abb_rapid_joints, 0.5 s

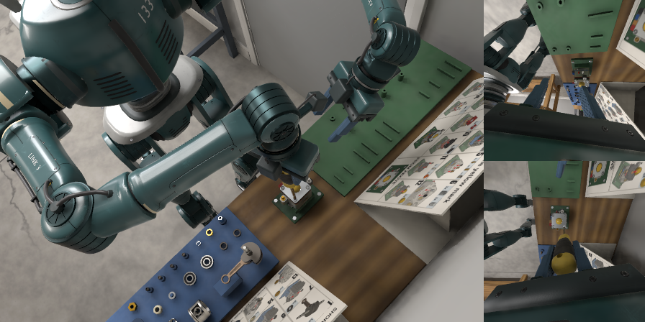R joints 98 4 -85 77 -84 97 149, 460 49 235, 0 0 -100, 97 26 0, 33. L joints 65 58 -62 100 -68 87 108, 416 198 160, -22 -54 -81, 93 -38 0, 60. Torso joints 481. Base. Camera 692 -94 888, -42 14 -89, 66 72 -20
T_ROB_R: MoveAbsJ [98.0,4.1,-84.6,77.1,-83.6,97.4,148.9], vmax, fine, tool0;
T_ROB_R: g_MoveTo 32.7;
T_ROB_L: MoveAbsJ [65.0,57.5,-62.1,100.3,-67.6,87.5,108.2], vmax, fine, tool0;
T_ROB_L: g_MoveTo 59.8;
Set_torso [481.0];
Set_base [0.0,0.0,0.0];

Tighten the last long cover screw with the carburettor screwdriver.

T_ROB_R: MoveAbsJ [99.0,3.3,-83.7,75.7,-82.9,98.8,139.8], vmax, fine, tool0;
T_ROB_R: g_MoveTo 0.0;
Set_base [-0.1,0.1,0.0];
